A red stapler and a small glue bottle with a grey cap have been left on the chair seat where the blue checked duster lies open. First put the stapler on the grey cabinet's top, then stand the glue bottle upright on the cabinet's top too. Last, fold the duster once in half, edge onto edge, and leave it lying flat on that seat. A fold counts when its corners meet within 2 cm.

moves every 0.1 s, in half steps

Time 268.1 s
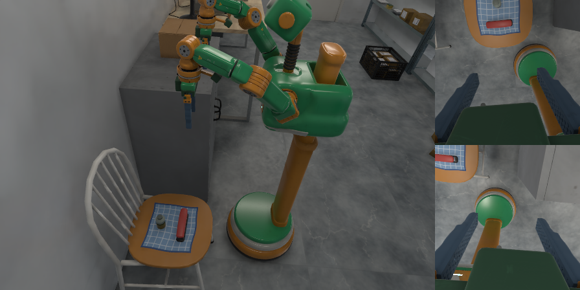C542 R500623514500600500507500600080e543584534 L490633432500600499506501600080e538590419

R504500502 L502500502
R507510511500504502500 L502508502496494500500
R515526529500510502500e515494553 L500518504490484501500e494506501
R527546550500518504500e522502590 L497532508482472504500e488510501
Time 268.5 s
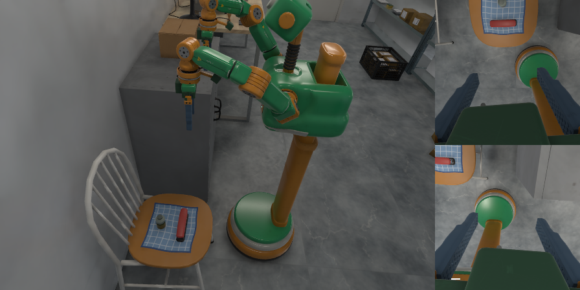C542 R502627517499600501512500599080e545583539 L490636432500600494498506600080e537590419

R538564569499526506500e528518614 L493544511474462506500e483510510
R543574576499528508500e531538618 L493550511471456509500e480510518
R543576576499530506500e530552608 L493550511471456511500e476512524
R543576576499530506500e533564595 L491552507471456513500
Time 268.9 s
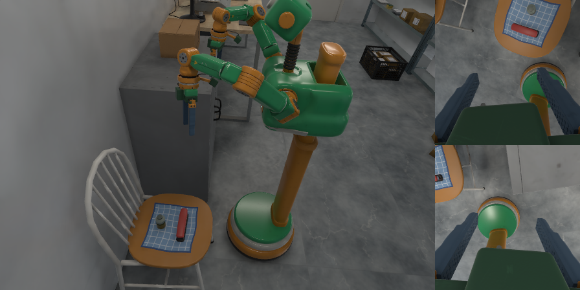C542 R510643534492600499533503594080e553590564 L488647435498596472466526590080e533592422

R543576576499530506500e538574587 L491552507471456517500e471516535
R543576576500530504500e543584576 L493550507472456521500e469522535
R545576576500532504500e550590564 L493550507474458522500e467528537
R545576576498532504500e561598551 L491550507474460524500e468530545
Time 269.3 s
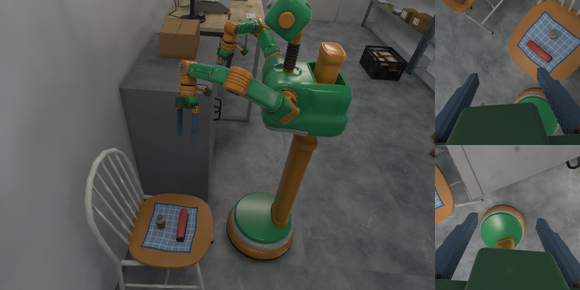C542 R518658548486599500551507586080e563609582 L486657436497589454438535570080e527597430

R543576576498530504500e568606536 L491550507472462527500e471532553
R543576578498530504500 L491548509472462529500e471542555
R543574576498530504500 L491548507473464531500e473552553
R545576576498532504500e587576482 L491550507473466533500
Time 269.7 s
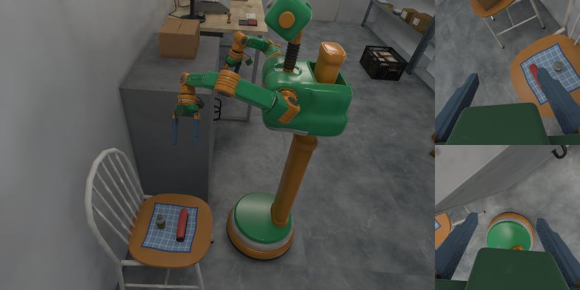C542 R527677567479598498570516570080e581634587 L483670439496574433413530538080e520606442

R545576578500532504500e590554472 L491550507473468535500
R547576580500532502500e581546463 L491548507473470537500e491580557
R545576578498530504500e565542460 L489548507473472539500e497594555
R540566567498526502500e549528465 L491542507477478534500e507592554
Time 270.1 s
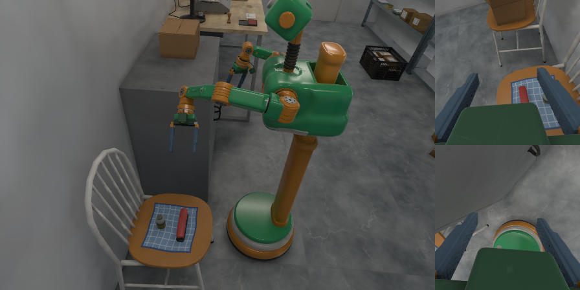C542 R536693584475597500583522551080e599646578 L481681441496557418401510512080e518624456

R533552551498520502500e530518475 L492532505482486528500e516578549
R523532530500512500500 L496518502489492517500e519554532
R513512513 L500508500
L502502496500500502500
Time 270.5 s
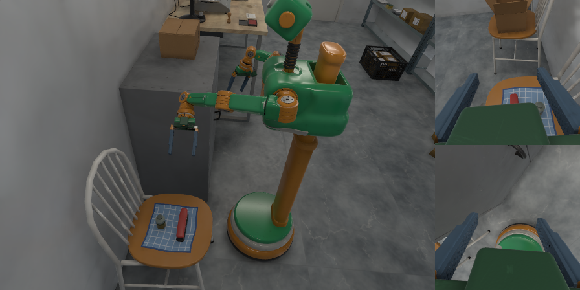C542 R539699590474596501587523544080e604649575 L480684442495551414400500506080e521636463

hold
hold
hold
hold
R504500498
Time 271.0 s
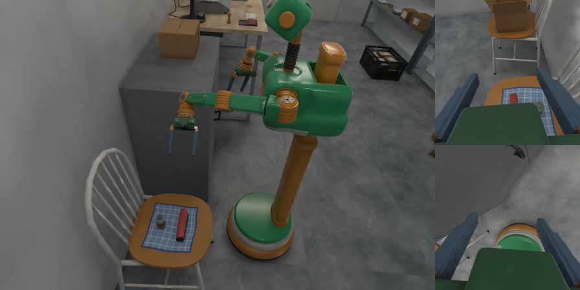C542 R539699590474597501587522545080e604649575 L480684442495551414400500506080e520635463

hold
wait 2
R502500498 L504502498
R502506498e498508500 L504508498e502510504
R502516498e498518502 L502514498e502518504
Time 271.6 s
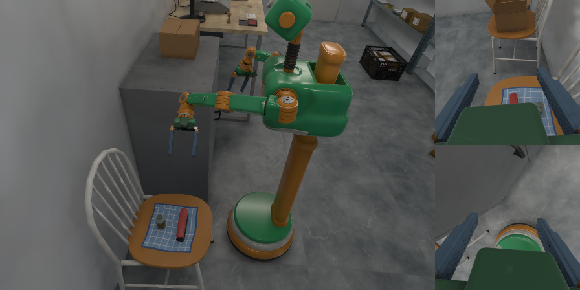C542 R540699589474597502587522545080e604649575 L480685442495551414400500506080e521636463

R502524500e498524502 L502522498e500526502
R502530500e498532502 L502530498e500532502
R500536498e498538502 L504538498e500538502
R500542498e498542500 L502544498e502546504
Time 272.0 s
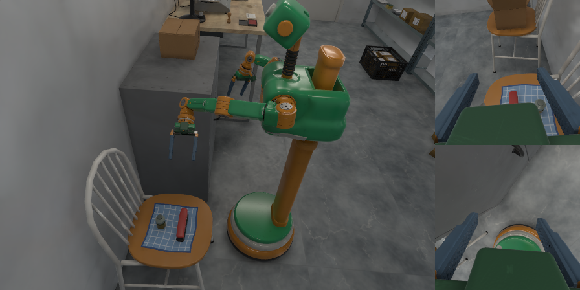C542 R539706590474597501587522545080e604656575 L480692442495551414400500506080e521643463

R502548498e500540500 L502550498e505554508
R502550498e502542500 L504550498e505554506
R502544498e500542500 L502544498e502546504
R502540498e500542500 L502542498e502544502
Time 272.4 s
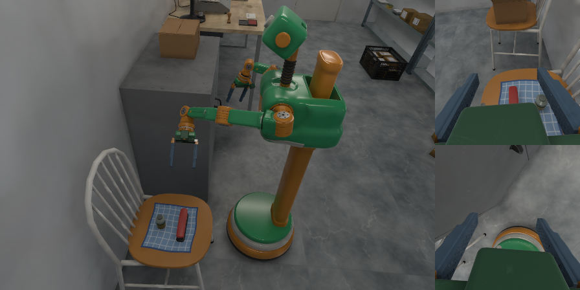C542 R539717589474597502587522545080e604665575 L480703442495551414400500506080e521654464

R502538498e498540500 L502538498e500540500
R502538500e498538502 L504538498e500540502
R502538498e498538502 L504538498e500540502
R502536498e498538502 L502536498e500538500
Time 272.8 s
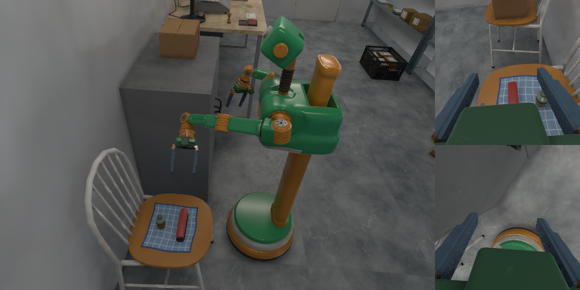C542 R540726589474597502587522545080e604674574 L480711442495551414400500506080e521663464

R502538498e498540500 L502540498e500542502
R502538498e498540500 L502540498e500542502
R500538500e498540502 L504538498e500540500
R500538500e498538502 L504538498e500538500
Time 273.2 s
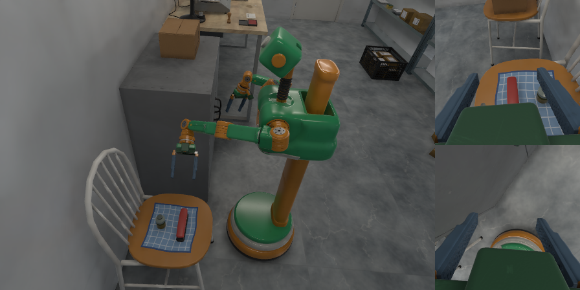C542 R539734590474597501587522545080e604683575 L480720442495551414400500506080e521671464

R502538498e500538500 L502538498e500540502
R502536498e500538500 L502538498e500540502
R502536498e500538500 L504538498e500538502
R502536498e500538500 L502536498e500538502
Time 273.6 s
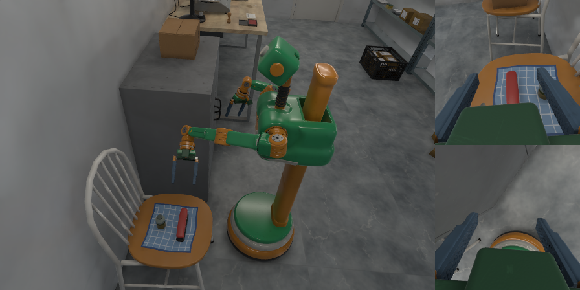C542 R540743589474597502587522545080e604691574 L480728442495551414400500506080e521680464

R502536498e498538502 L502536498e500538502
R500540500e498538502 L502540498e502542502
R500540500e498538502 L502540498e502542502
R502536498e500540500 L504538498e500538500
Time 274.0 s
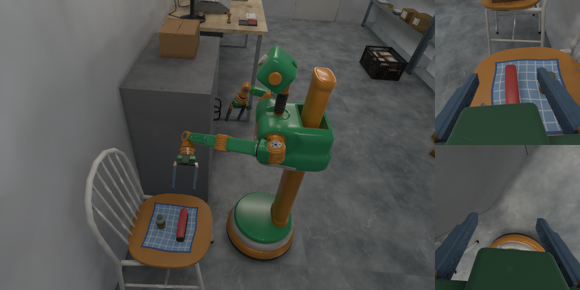C542 R539752590474597501587522545080e604699575 L480737442495551414400500506080e522688464

R502534498e500538500 L504534498e500536500
R502534498e500534502 L502534498e500536502
R502536498e500536502 L502536498e500538500
R500536500e498538502 L502538500e500538500
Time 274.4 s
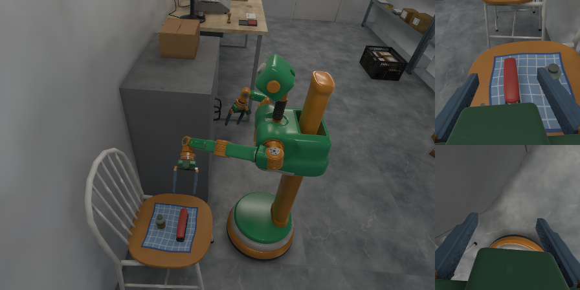C542 R540759589474597502587522545080e604708574 L480745442495551414400500506080e521696464

R500538500e498540502 L502540498e500540502
R502542498e500542500 L502542498e502544502
R502540498e500542500 L502540498e500542500
R502540500e500542500 L504540498e500542500
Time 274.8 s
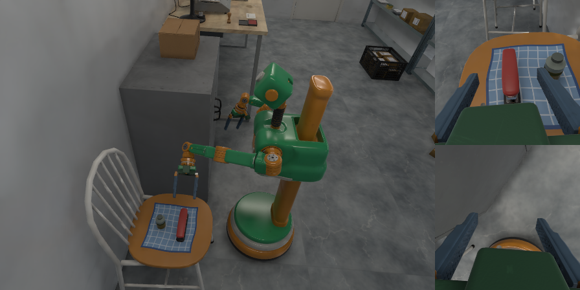C542 R540768589474597502587522545080e604717575 L480754442495551414400500506080e521705464

R500538500e498540500 L502538498e500540502
R500534498e498536502 L502534498e500536500
R502530498e500536502 L502530500e498530498
R502522500e498534502 L502524498e496524496
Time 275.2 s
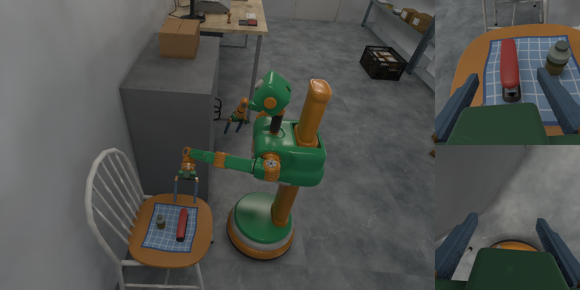C542 R540775589474597501587522545080e604725575 L480761442495551414400500506080e521713463

R500514500e498524502 L502516498e498516496
R500508498
hold
hold
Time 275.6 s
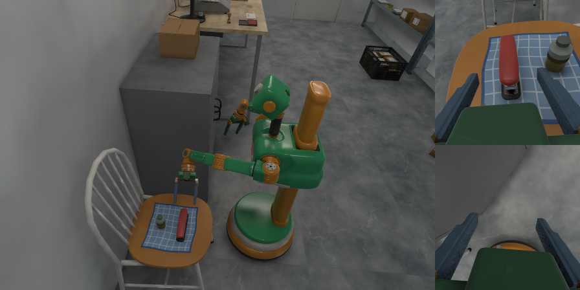C542 R539778589474597502587522545080e604728575 L480763442495551414400500506080e521715463

hold
L500514480
L498528458
L496544436e485516445
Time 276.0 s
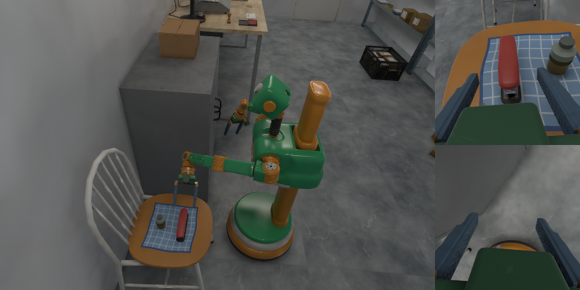C542 R539778589474597501587522545080e604728575 L480765439495551414400500506080e519715459

L495552424
L493548428
L497540442
R502500500 L498528458
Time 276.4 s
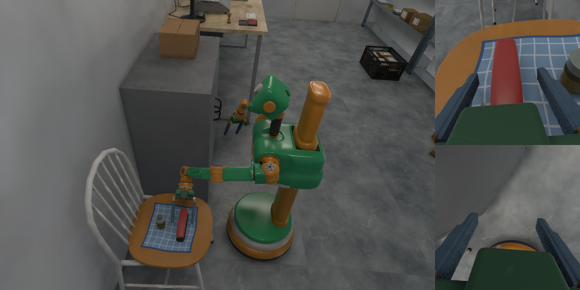C542 R539778589474597501587522545080e604728575 L478777422495551414400500506080e518720449

L500518474
L501510488
hold
L500500498
hold
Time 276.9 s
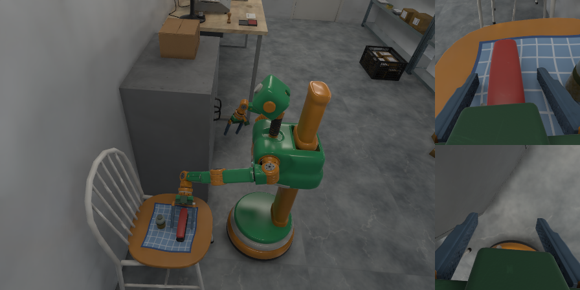C542 R540778589474597501587522545080e604728575 L478779419495551414400500506080e518721447

L502500498500502500460
L502500500500502500460
L502500500500500500460
L502500498500500500460
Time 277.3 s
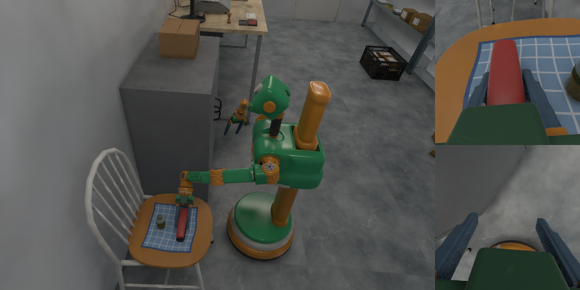C542 R540778589474597502587522545080e604728575 L478779419494551414400500507037e518721447

L502500498500500500463
hold
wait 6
R500498500 L502498498
R500492500e500492500 L502494498e501498494
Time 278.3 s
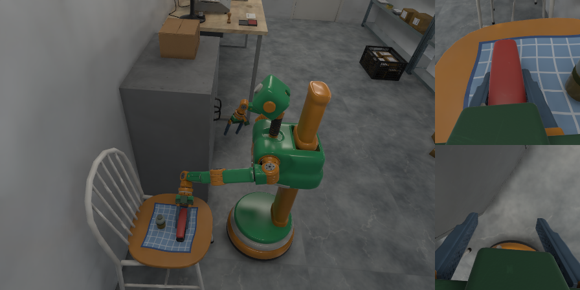C542 R539778589474597501587522545080e604728575 L478779419494551414400500507035e518721446

R502482498e500482500 L502484498e502490496
R502474498e500474500 L502474498e502478500
R502468500e500468500 L502468500500500502500e500468502
R502462500e500462500 L502460500e500462500
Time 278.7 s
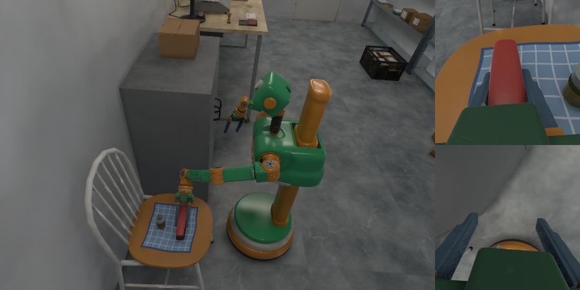C542 R539773589474597502587522545080e604723575 L478774419494551414400500507035e518716445

R502454498e498458500 L502452500e500456498
R500448498e498454502 L504446498e498450496
R500448500e498452502 L504448498e498450498
R502452500e500452502 L502452498e500454502
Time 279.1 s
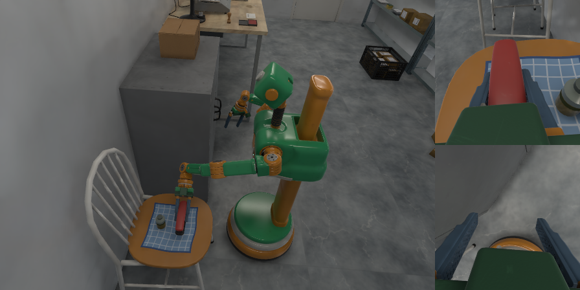C542 R539762589474597502587522545080e604713575 L478763419494552415400500507035e517705444

R502454498e500454502 L502452500e500456502
R500456498e498456502 L502454500e500458502
R502456500e498456502 L502456498e500458502
R502456500e500458500 L502456498e500458502
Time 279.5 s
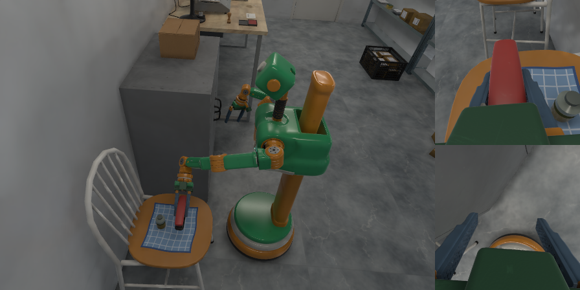C542 R539752589474597501587522545080e604703575 L478753419494551414400500507035e517695444

R502456498e500456500 L502454500e500458502
R502454498e498454502 L502454500e500456504
R502458500e498456502 L502458500e500460504
R500460500e498460500 L502460498e500462504
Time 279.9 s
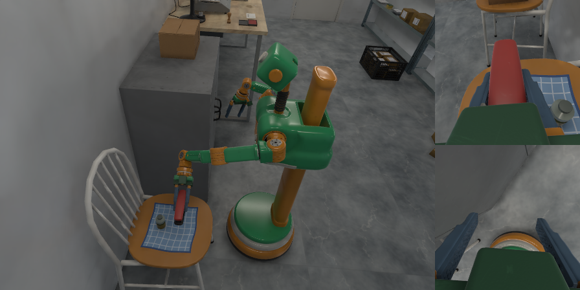C542 R540742589474597501587522545080e604694575 L478743419494552415400500507035e517686444

R500458498e498458500 L502458498e500460502
R502454498e500454500 L502454498e500456502
R502454498e500454500 L504454498e500456502
R502456500e500456500 L504454500e500458502
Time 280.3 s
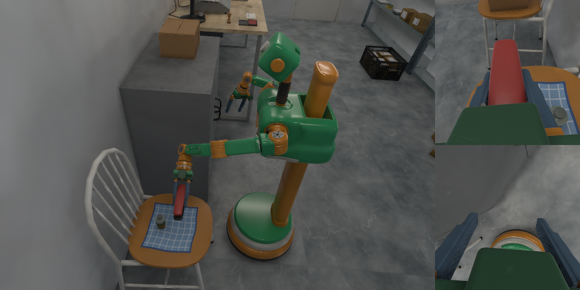C542 R539733589474597502587522545080e604684575 L478734419494552415400500507035e517676444

R502454500e498454502 L502452500e500456502
R502454498e498456502 L502454498e500456502
R502456498e498456502 L502456498e500458502
R502458498e500458500 L502458498e500460504
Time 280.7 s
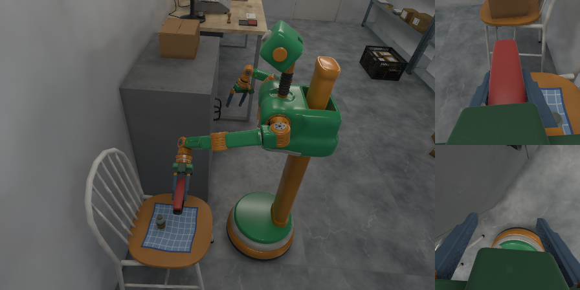C542 R539723589474597501587522545080e604674575 L478724419494552415400500507035e517666444

R502458500e498458500 L502458500e500460504
R502458500e498458502 L504456500e500460502
R502456498e498456502 L504456498e500458500
R502458498e498456502 L502456498e500460502
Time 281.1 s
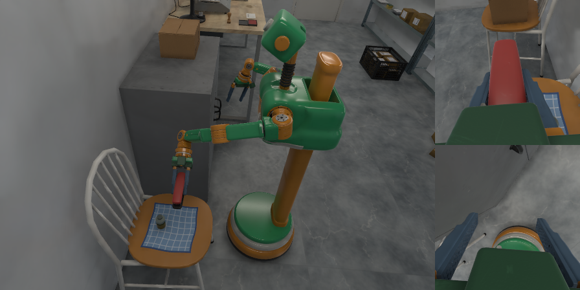C542 R540714589474597501587522545080e604665575 L478715419494551414400500507035e517657444

R502456498e498458502 L502456498e500460502
R502458500e498460500 L502458498e500462504
R502466500e498460500 L502464498e503466508
R502474498e500464500 L504474500e503474510
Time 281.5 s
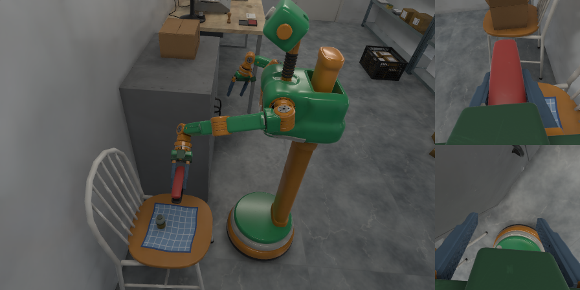C542 R540705590474597502587522545080e604656575 L478706419494552415400500507035e517649445

R502480498e500476500 L504482500e503482506
R502488498 L502488500
hold
hold
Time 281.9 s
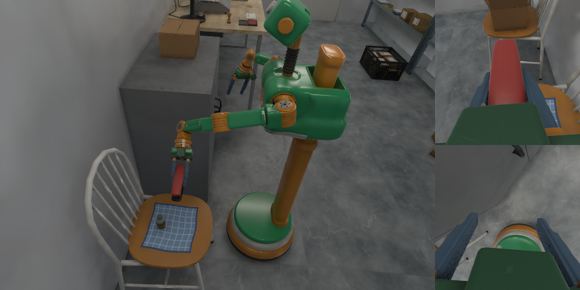C542 R539703589474597502587522545080e604653575 L478704419494552415400500507035e518646445

hold
L501490508500508500500
L500482520500516500500
L501472534500526500500
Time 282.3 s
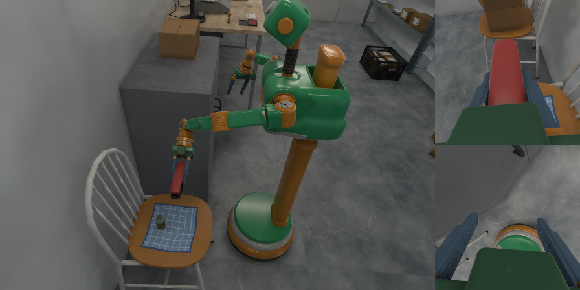C542 R539703589474597502587522545080e604653575 L477703421490552415401500512035e517643443

L500466546500532498500
L498464548500534498500
L499464550500536500500
L499464550498536500500
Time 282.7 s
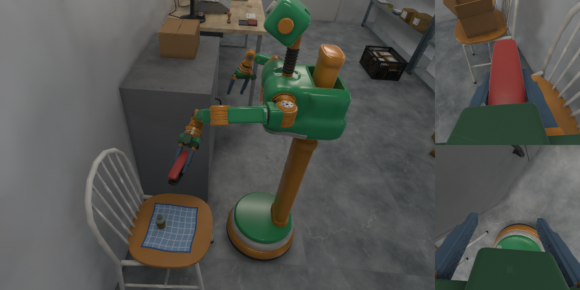C542 R540703589474597502587522545080e604653575 L477695432466552421408499539035e516635441

L499464550498536498500e501464508
L499462552500536500500e501462508
L499462554500536500500e503464506
L499464554500536500500e503470508
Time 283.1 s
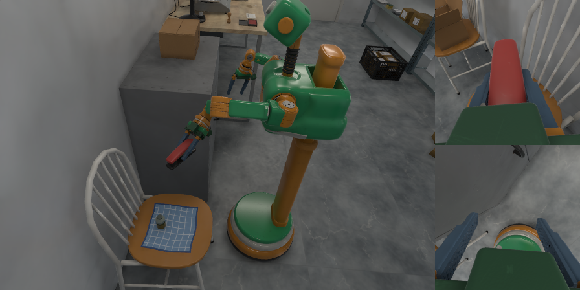C542 R539703589474597502587522545080e604653575 L476687444446552434423500563035e516627442

L499464554500538500500e505468506
L499464554500538500500
L499462554500538500500
L499462556498536500500
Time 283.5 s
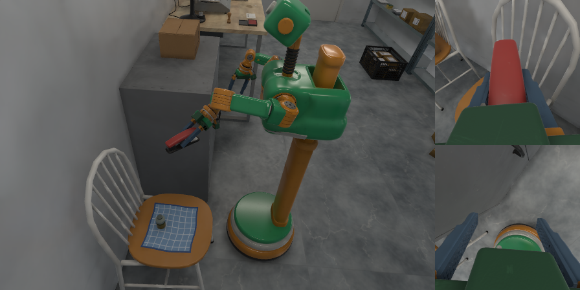C542 R540703589474597502587522545080e604653575 L476680455431552449441500581035e517620442

L499462556498536500500
L501464556500538500500
L501464558500538500500e510468495
L503464558500538500500e512468497
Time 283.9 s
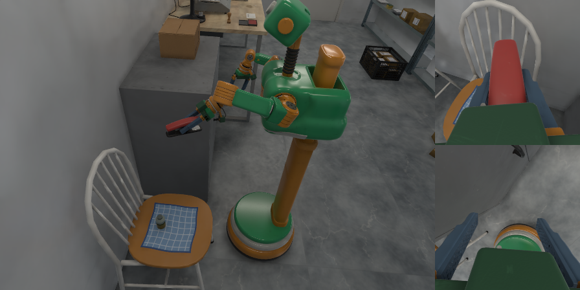C542 R539703589474597502587522545080e604653575 L476671469419552473469501595035e519613442

L503464558500538500500e511470493
L503466560500538500500e511476491
L504470562500538502500e509480493
L504472566502538502500e507484493
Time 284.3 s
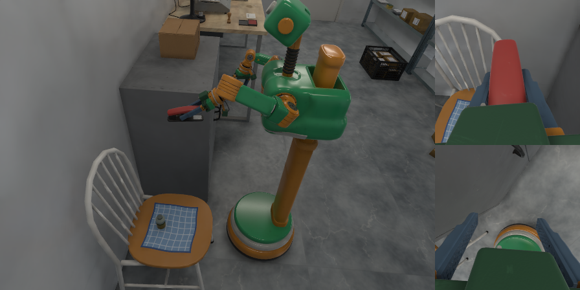C542 R540703589474597501587522545080e604653575 L477664483414552497497501600035e521608440

L506474568502538500500e506488495
L508476570500538500500e506492497
L509480574500538500500e504494500
L509484577502538502500e501498506
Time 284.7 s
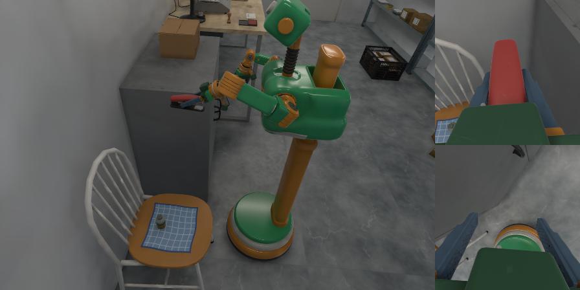C542 R540703589474597502587522545080e604653575 L478660499417552521525501597035e522606440

L509486579502538502500
L512492583500538500500
L512496587500540500500
L512498589502540500500e496512524
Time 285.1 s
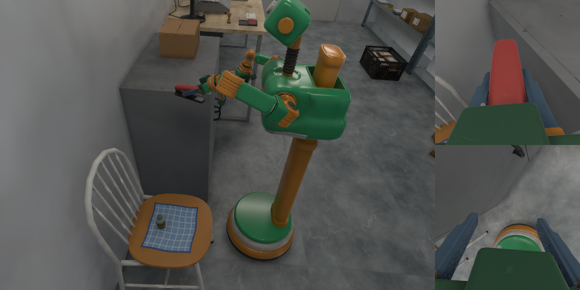C542 R539703589474597502587522545080e604653575 L480658517427552543551501586035e522607443

L514498589502538500500e497512530
L514498589502538502500e497514534
L514498589502538502500e497516538
L514500587502538500500e502514544
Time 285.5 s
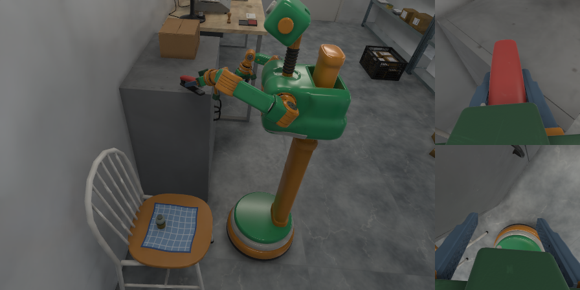C542 R539703589474597502587522545080e604653575 L483659537442552562573501568035e521610451

L516500585500538500500e509510551
L515500577500534500500
L512498569502530500500e510522549
L512500563504528502500e500548540
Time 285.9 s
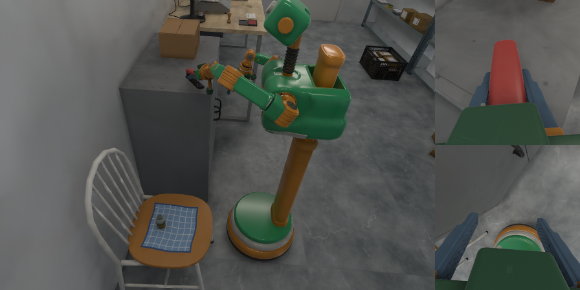C542 R540703590474597502587522545080e604653575 L486660555460553575588500547035e524612462

L512508561502526502500
L509524549502522500500
L506540524502512500500
L502540504
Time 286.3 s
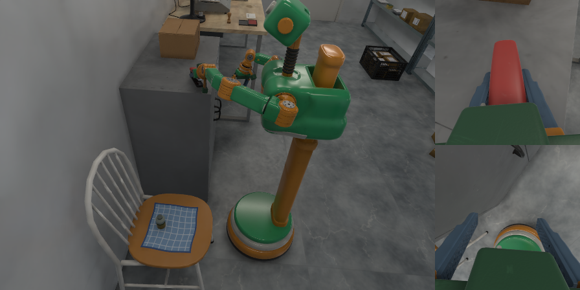C542 R539703590474597502587522545080e604653575 L487665566472552581595500532035e523627469

L504526496
L504514496
hold
hold
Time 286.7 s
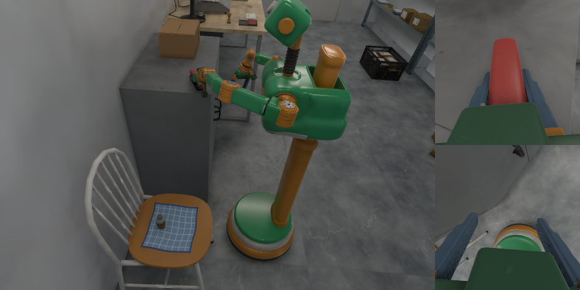C542 R540703589474597502587522545080e604653575 L487668565472551581595500533036e523629469

hold
hold
L504506498498500498540
L504506498498500498540
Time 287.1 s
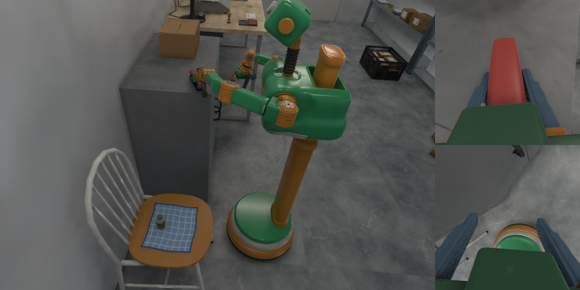C542 R540703589474597502587522545080e604653575 L487668565472551581595500533039e523629469

L504504498498500500540
L504500496500500500519
L504498496500500500500
hold
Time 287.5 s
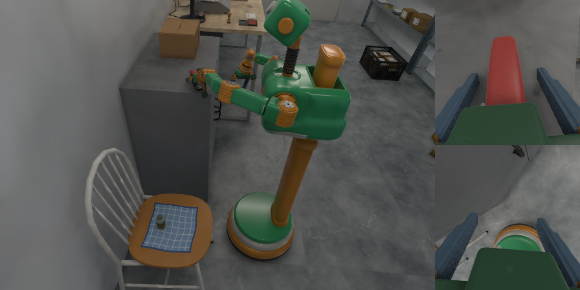C542 R540703589474597502587522545080e604653575 L487669566472552581595500532080e523629469

L503494494
L507480485
L510462475
L515442463
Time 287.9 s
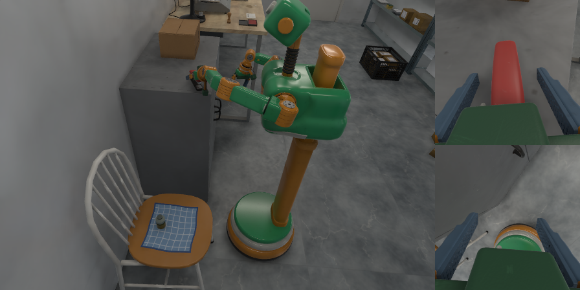C542 R539703590474597501587522545080e604653575 L488664563472552581595500533080e522625466

L515434446500496500500e498420454
L509442421498484496500e513400445
L501460398495474494500e520408436
L492486384493470495500
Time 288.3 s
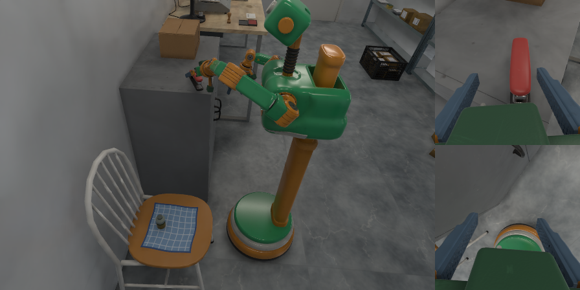C542 R540703589474597501587523545080e604653575 L488652544462554575589499545080e524605453

L485506379493468495500
L481514379493470495500
L481520379493470495500
L483528379494468497500e510504429
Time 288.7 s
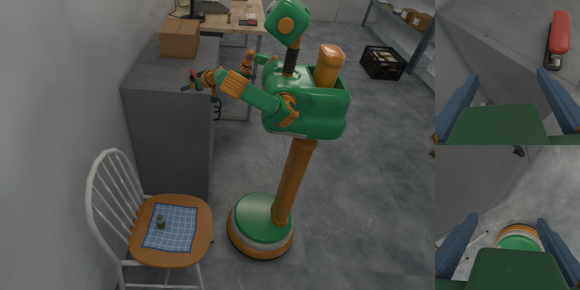C542 R539703589474597501587522545080e604653575 L484655518448558563577499564080e525602435

L483536383496468496500e510512435
L484546385496468496500e507524439
L484556387496466498500e503534444
L484564391496466498500
